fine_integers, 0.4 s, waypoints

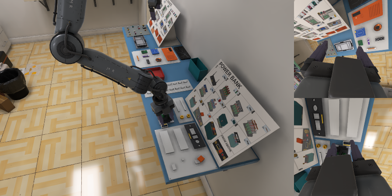R 272 -406 900, 24 -15 -96, -93 -33 -18, 46. L 325 329 1114, 20 30 -93, -41 -84 -36, 94. Base. Camera 118 -921 1622, 8 68 -73, 99 -12 0
27246,-40603,90001,-25076,18060,-4485,4570,32454,32914,111404,-27191,6409,-1858,9400,0,0,0

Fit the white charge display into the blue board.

26938,-40030,84491,-23452,20832,-45,4570,32458,32917,111403,-27198,6409,-1856,9400,22,-22,2
